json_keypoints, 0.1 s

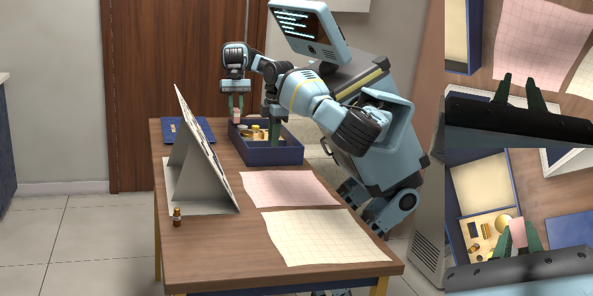R 457 -86 131, -1 34 -94, 100 1 -1, 25. L 411 254 139, -1 0 -100, 0 100 0, 28. Base. Camera 810 1486 589, -18 -92 -35, -98 18 4
{"right": {"points": [458.3, -127.3, 244.0, 434.5, -86.3, 131.6, 479.0, -85.9, 131.1]}, "left": {"points": [411.3, 253.8, 259.1, 410.7, 277.9, 139.1, 410.5, 230.0, 139.1]}, "base": [0.0, 0.0, 0.000]}

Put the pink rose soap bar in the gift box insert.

{"right": {"points": [453.2, -127.3, 246.6, 442.5, -86.2, 133.9, 462.5, -86.0, 133.9]}, "left": {"points": [406.2, 253.9, 261.1, 406.4, 277.9, 141.1, 406.2, 230.1, 141.0]}, "base": [-38.0, 0.0, 0.000]}
